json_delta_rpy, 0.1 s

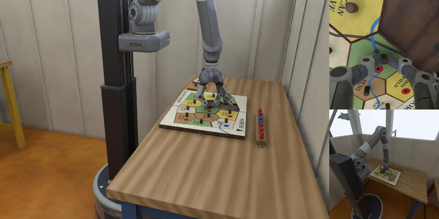R 450 -155 45, 3 0 -100, 88 47 2, 7, tips 0 -16 176, 30 96 176, 0 14 178, -30 95 176. Base. Camera 586 -1352 517, -27 88 -39, 96 29 1

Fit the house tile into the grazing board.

{"arm": {"position": {"x": 0.1, "y": -0.1, "z": -1.4}, "grip": 0.00}}
